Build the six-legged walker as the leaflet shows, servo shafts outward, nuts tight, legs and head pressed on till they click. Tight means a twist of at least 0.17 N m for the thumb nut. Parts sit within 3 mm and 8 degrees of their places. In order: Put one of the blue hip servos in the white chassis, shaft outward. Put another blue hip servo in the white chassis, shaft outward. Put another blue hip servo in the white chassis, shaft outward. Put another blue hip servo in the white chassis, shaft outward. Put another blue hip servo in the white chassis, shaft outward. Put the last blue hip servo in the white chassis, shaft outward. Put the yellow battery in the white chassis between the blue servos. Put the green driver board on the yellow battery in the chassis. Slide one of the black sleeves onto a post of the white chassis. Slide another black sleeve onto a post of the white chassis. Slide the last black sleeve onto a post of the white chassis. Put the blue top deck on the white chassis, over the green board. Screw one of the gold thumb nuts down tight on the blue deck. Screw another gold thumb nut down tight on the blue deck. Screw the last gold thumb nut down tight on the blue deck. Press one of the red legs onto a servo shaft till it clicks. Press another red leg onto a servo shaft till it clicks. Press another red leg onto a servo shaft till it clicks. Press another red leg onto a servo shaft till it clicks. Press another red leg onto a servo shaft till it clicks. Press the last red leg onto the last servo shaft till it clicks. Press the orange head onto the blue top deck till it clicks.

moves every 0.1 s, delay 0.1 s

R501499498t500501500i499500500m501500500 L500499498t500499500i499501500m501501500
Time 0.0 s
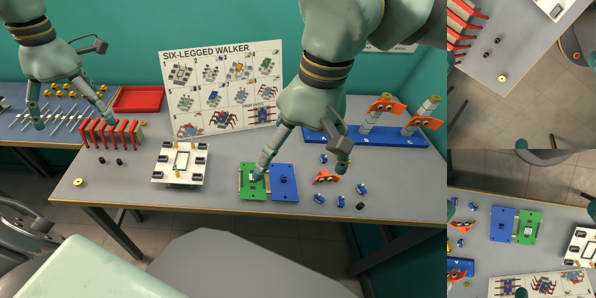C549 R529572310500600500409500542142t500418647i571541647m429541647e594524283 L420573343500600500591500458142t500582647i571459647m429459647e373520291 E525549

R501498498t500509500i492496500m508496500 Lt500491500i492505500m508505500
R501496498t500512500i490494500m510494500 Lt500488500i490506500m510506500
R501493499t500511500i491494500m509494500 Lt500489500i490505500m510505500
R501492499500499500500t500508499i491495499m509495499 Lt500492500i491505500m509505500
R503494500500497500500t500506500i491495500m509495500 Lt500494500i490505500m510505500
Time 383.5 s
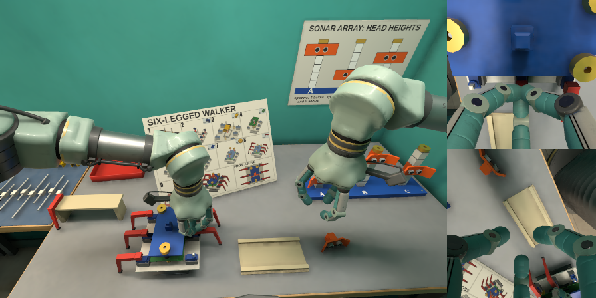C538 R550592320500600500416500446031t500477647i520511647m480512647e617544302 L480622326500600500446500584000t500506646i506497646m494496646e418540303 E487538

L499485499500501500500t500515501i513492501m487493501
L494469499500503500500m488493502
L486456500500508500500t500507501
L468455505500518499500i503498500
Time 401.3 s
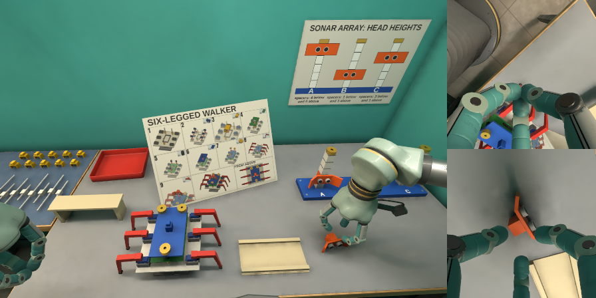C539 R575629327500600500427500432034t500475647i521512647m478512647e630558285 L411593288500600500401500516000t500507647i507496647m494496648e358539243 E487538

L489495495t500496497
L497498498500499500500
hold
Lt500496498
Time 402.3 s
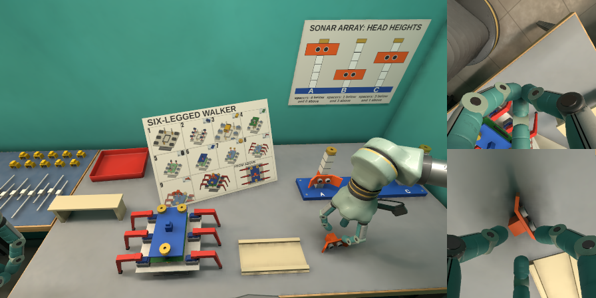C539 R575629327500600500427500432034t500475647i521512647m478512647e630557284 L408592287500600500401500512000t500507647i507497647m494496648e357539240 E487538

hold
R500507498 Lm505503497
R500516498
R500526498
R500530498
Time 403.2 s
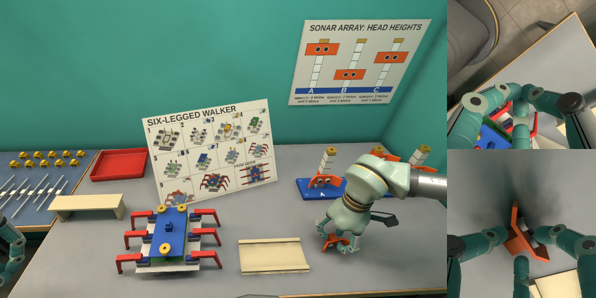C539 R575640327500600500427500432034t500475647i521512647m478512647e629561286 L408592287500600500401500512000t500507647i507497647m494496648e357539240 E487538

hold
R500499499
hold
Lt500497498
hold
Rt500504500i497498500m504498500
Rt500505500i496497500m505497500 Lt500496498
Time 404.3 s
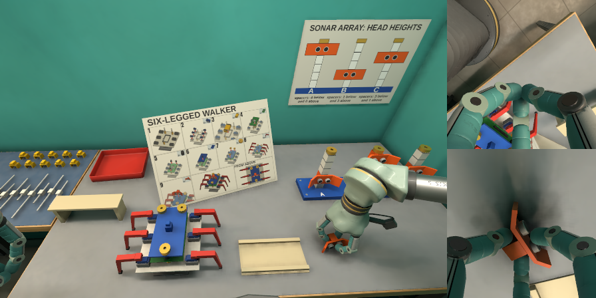C539 R575641327500600500427500432022t500481647i516509647m483510648e629561286 L408592287500600500401500512000t500508646i507497647m494496647e357539240 E487538

Rt500499499i495497500
Rt500499499i495497500
Ri495497500m500499499
Ri495497500
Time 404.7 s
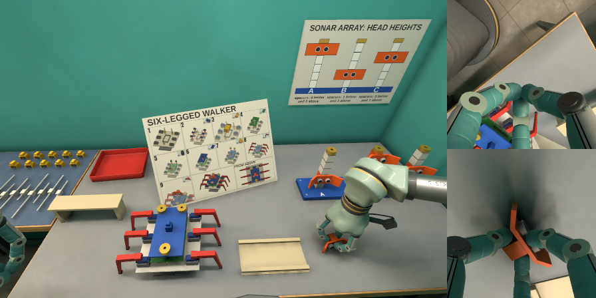C539 R575641327500600500427500432019t500480647i511506647m483510647e629561286 L408592287500600500401500512000t500508646i508497646m495496647e357539240 E487538

Rt500501500i498499499m503498499
Rt500508497i491495494m512493495
Rt500515493i483490488m520488489
Rt500519490i478488484m524486484
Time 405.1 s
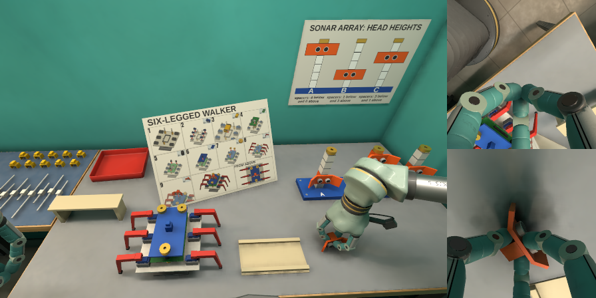C539 R575641327500600500427500432014t500481646i508504645m485509646e629561286 L408592287500600500401500512000t500508646i508497646m495496647e357539240 E487538

R500498499i479489485
R499492499 Li495502498
R497483499m522486485e500492502
R484471498
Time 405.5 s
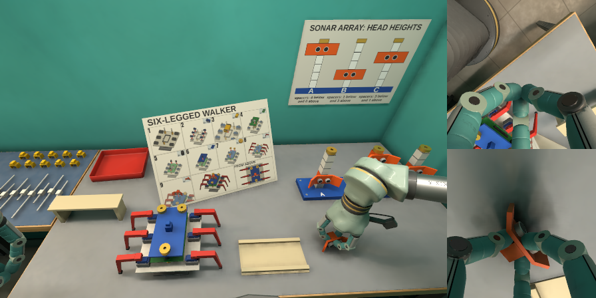C539 R575640327500600500427500432013t500482646i508504645m486509646e629561286 L408592287500600500401500512000t500508646i508496647m495496647e357539240 E487538

R468462497500501501500m522485485 L500499499
R448462497501502501500
R434467496501503500500
R425473496501504500500
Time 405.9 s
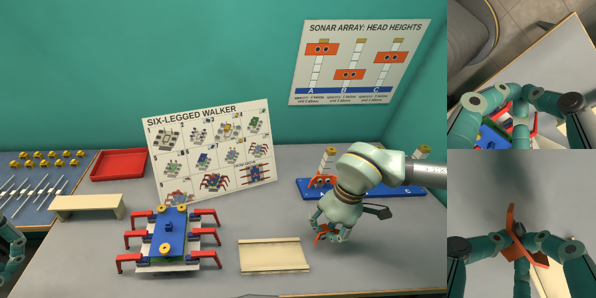C539 R561628327500600501425501434013t500482646i508504645m486509646e623558294 L408592287500600500401500512000t500508646i507496647m494496647e356539240 E487538

R421477495501504500500
R420479495501504500500e439498558
R420479495501504500500e433496555
R421479494501504500500i480490486m521485485e428496550
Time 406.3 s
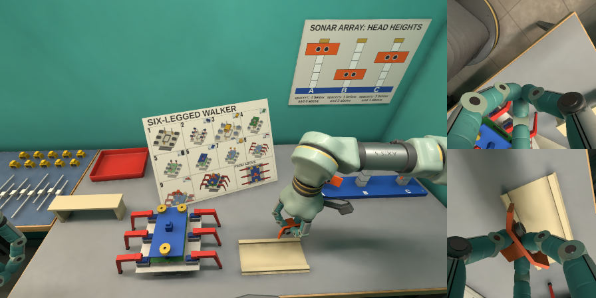C539 R536621325500600502422502437013t500482646i508504645m486509646e605558313 L409592287500600500401500512000t500508646i507496647m494496647e357539240 E487538

R421479494501504500500e425496544
R421480495501504501500e422496537
R421480495501504501500e420492531
R421479495501504501500e419490524
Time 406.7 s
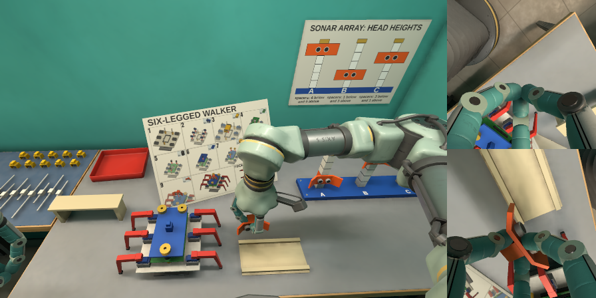C539 R510615324500600503419502441013t500482646i508504645m486509646e580556327 L409592287500600500401500512000t500508646i507496647m494496647e357539239 E487538

R421479494e417490518
R421479494501503501500
R422480495501503501500
R427484495501504501500
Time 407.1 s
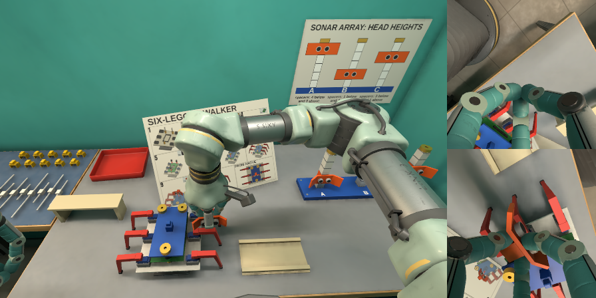C539 R483608323500600504417503444013t500482646i508504645m486509646e553552332 L409592286500600500401500512000t500508646i507496647m494496647e357539239 E487538

R436488496t500518491i481491487m521484485 L502499499
R454495497501503501500
R472502498
hold
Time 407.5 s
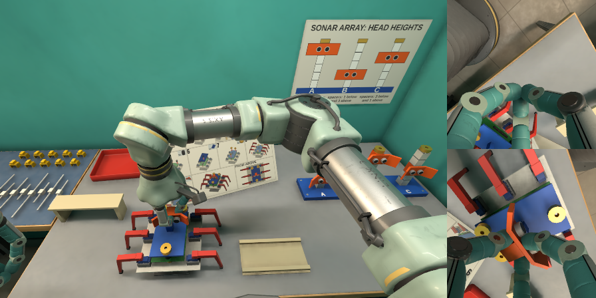C539 R466606322500600505415503447013t500482646i508504645m486509646e535550330 L409592286500600500401500512000t500508646i507496647m494496647e358539240 E487538

R497503499
hold
hold
hold
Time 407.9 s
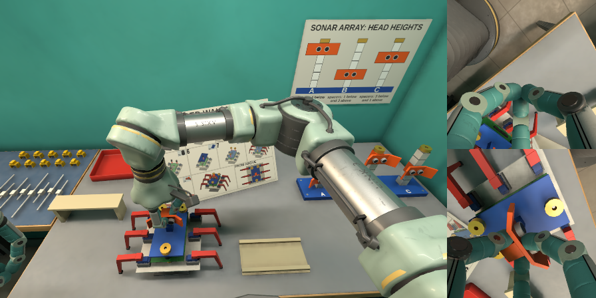C539 R464607322500600505415502447013t500482646i508504645m486509646e534551330 L409592286500600500401500512000t500508646i507496647m494496647e357539240 E487538

hold
hold
R503498499
hold
Rt500518490m521483484
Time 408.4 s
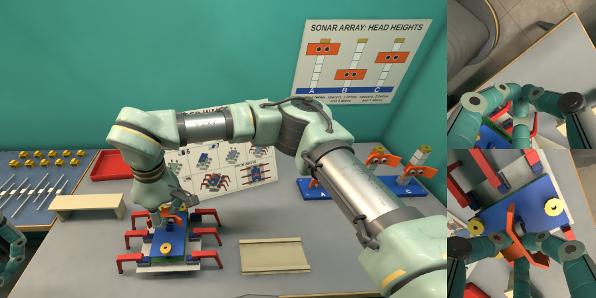C539 R465607322500600505415502447013t500482646i508504645m486509646e534551330 L409592286500600500401500512000t500508646i507496647m494496647e357539240 E487538

R502499499
hold
hold
R502500499
R502502498i482491488
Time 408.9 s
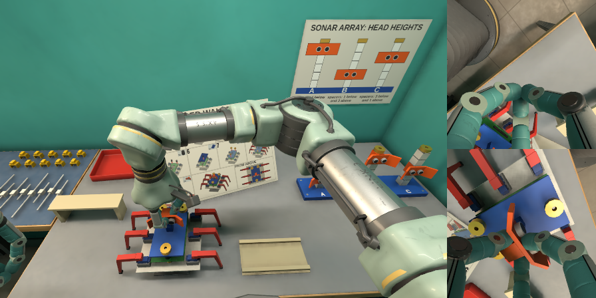C539 R465607322500600505415502447012t500482645i507504645m486508646e535551330 L409592286500600500401500512000t500508646i507496647m494496647e357539240 E487538

R502504497499501500500
R501505496
R501505497499501501500
R501506497
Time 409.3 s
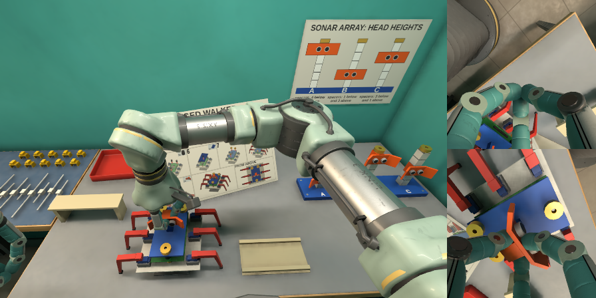C539 R465609322500600504415502448013t500482645i508504645m486508646e534553330 L409592286500600500401500512000t500508646i507496647m494496647e357539240 E487538

R501506498
R501505499
R501504500
hold
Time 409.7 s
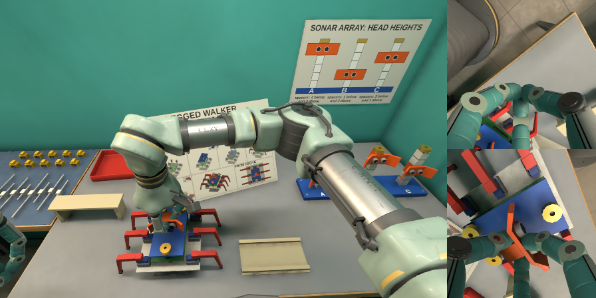C539 R465610321499600504415501448012t500482645i507504645m486508646e535554331 L409592287500600500401500512000t500508646i507496647m494496647e357539240 E487538

hold
R501502500
hold
Rt500521489i480490486m524480481
R501504500t500529481i470484473m534476468
R501505500t500530480i469483472m535475466
R501507500
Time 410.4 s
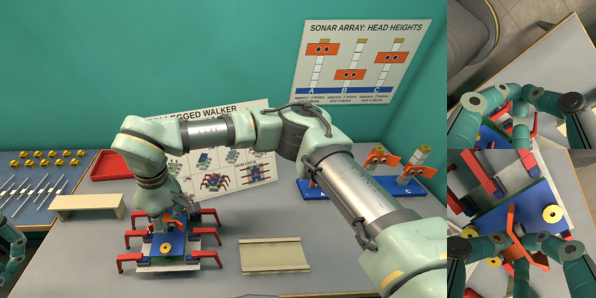C539 R465611321499600504415501448012t500483645i507504644m486508646e535554331 L409592287500600500401500512000t500508646i507496647m494496647e357539240 E487538

R501508500
R501510500
R501511501
hold
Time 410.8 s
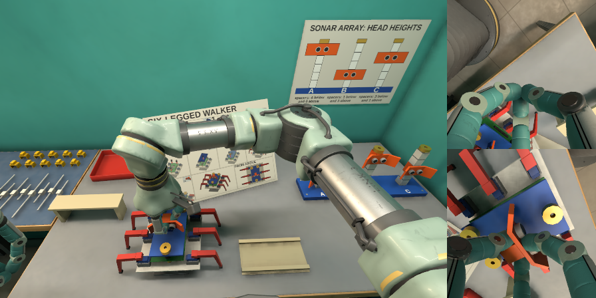C538 R465612321499600504415501448011t500483644i507504644m486509646e535556331 L409592287500600500401500512000t500508646i507496647m494496647e357539240 E487538

Rt500529482i467481468m536479468
hold
hold
R501505500t500517492i480488485m522486486 Lt500499499i497501498m503501498
R500503500t500502499i498499499m502498499 Lt500509500i506496500m493496500
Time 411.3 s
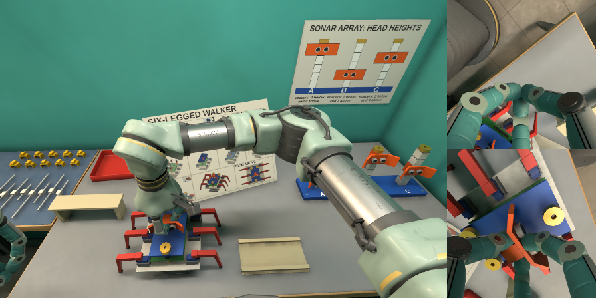C538 R465612322499600504415501448011t500483644i507504644m486509645e535556331 L409592287500600500401500512000t500508646i507496647m494496647e357539240 E487538

R501502500t500499500i501501500m499500500 Lt500521500i516490500m481489500
R501501500t500498500i502501500m498501500 Lt500524500i520488500m478486500
R501500500t500497500i503502500m497502500 Lm482489500
R501499500t500493500i510506501m494504500 Lm491495500
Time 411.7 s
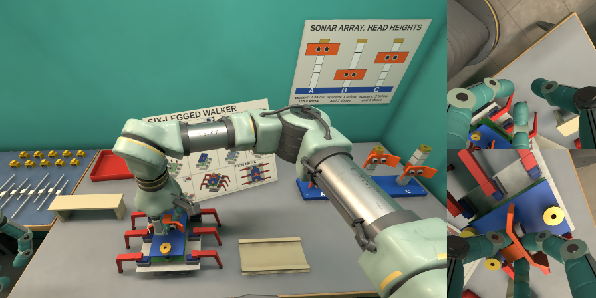C539 R465612321499600504415501448016t500480645i508504644m484510646e535555331 L409592287500600500401500512038t500529646i522487646m478486647e357539240 E487538

R501498500t500485501i521513502m487507500 Lt500502500
R501497499i524515502m490505500
R501492499t500494501i516510502m493503501
R503485499t500501501i504503501m498501501
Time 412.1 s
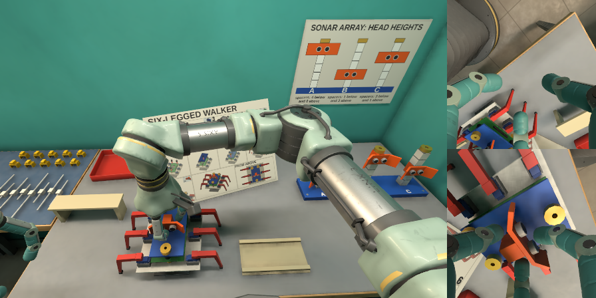C539 R465612321499600504415501448048t500466646i528516646m474515646e535555330 L409592286500600500401500512050t500533646i528484646m472483647e357539240 E487538

R513473499i498499501 Lt500499500m500501499
R526464499t500501500
R545464499499500500500i498499500 Lm500501500
R561471498
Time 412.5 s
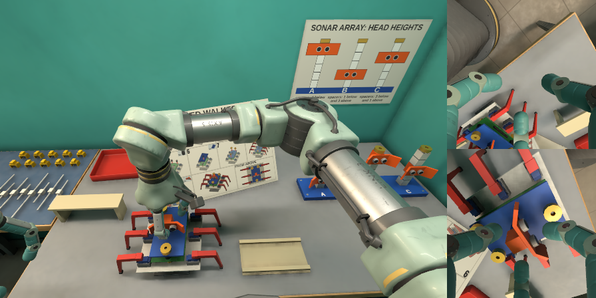C539 R469604321499600504415501448048t500468647i529516647m472516647e541549331 L409592286500600500401500512049t500532646i528484646m472484646e358539240 E487538

R572481497499499499500
R577487497499499499500
R578490497
R578491498499499499500
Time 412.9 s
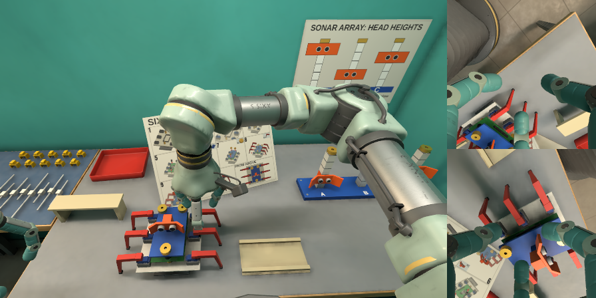C539 R492597321499600503415501447048t500468646i528516647m472516647e564546330 L409592286500600500401500512049t500532646i528484646m472484647e357539240 E487538

R578492498499499499500
R578492497
R578492497498499500500
R578492497
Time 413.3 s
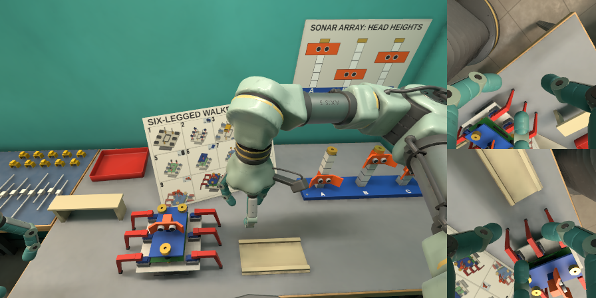C539 R517595320499600502416501446048t500468646i528516647m472516647e590544322 L409592286500600500401500512049t500532646i528484646m472484647e357539239 E487538

R576492497
R573492497499500499500
R560493497
R545494498
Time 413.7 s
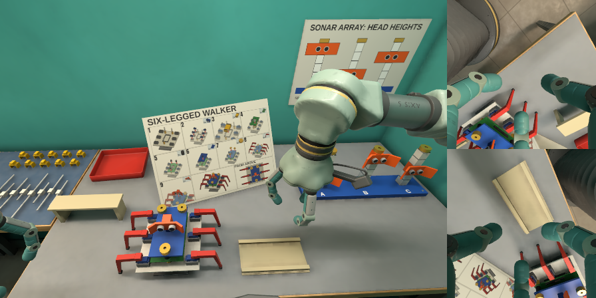C539 R541593319499600501416500446048t500468646i528516647m472516647e613544306 L409592287500600500401500512049t500532646i528484646m472484647e357539240 E487538

R526497498
R512498499
hold
hold
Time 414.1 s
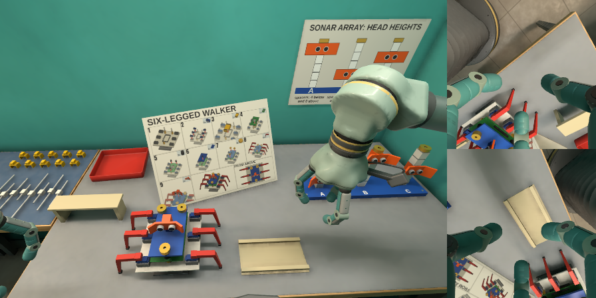C539 R550592319500600500416500446048t500468646i528516647m472516647e618544301 L409592287500600500401500512049t500532646i528484646m472484647e357539240 E487538

hold
hold
R500499499500499500500
hold
hold
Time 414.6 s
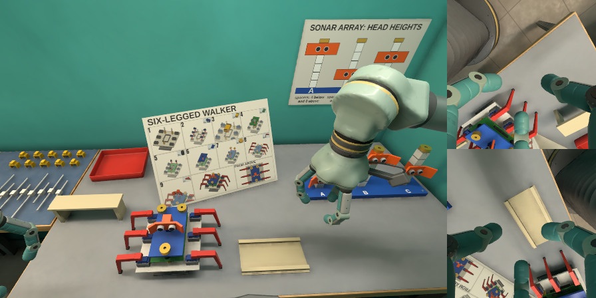C539 R550592319500600500416500445048t500468646i528516647m472516647e618544301 L409592287500600500401500512049t500532646i528484646m472484647e357539240 E487538

L501499498
hold
hold
hold
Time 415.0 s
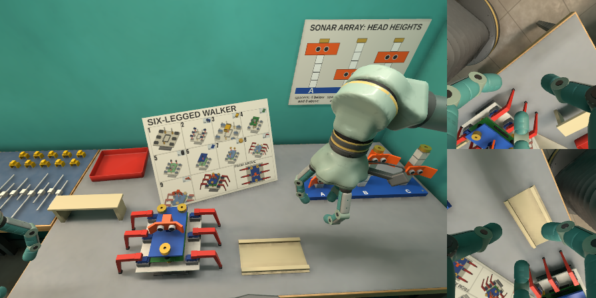C539 R550592319500600500416500445048t500468646i528516647m472516647e618544301 L409592286500600500401500512049t500532646i528484646m472484647e357539240 E487538

hold
hold
hold
hold
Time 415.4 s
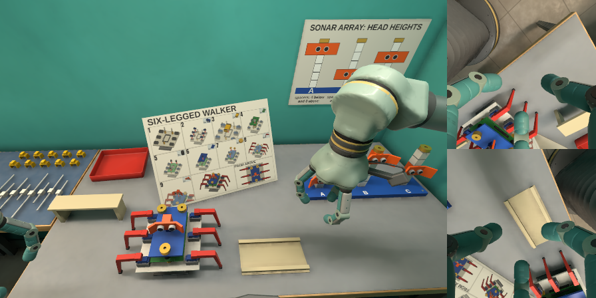C539 R550592319500600500416500445048t500468646i528516647m472516647e618544301 L409592286500600500401500512049t500532646i528484646m472484647e357539240 E487538

hold
hold
hold
hold
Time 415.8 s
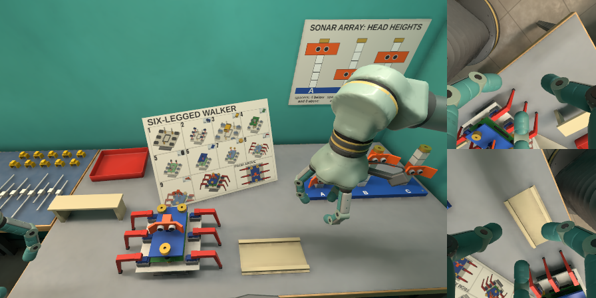C539 R550592319500600500416500445048t500468646i528516647m472516647e618544301 L409592286500600500401500512049t500532646i528484646m472484647e357539240 E487538

done
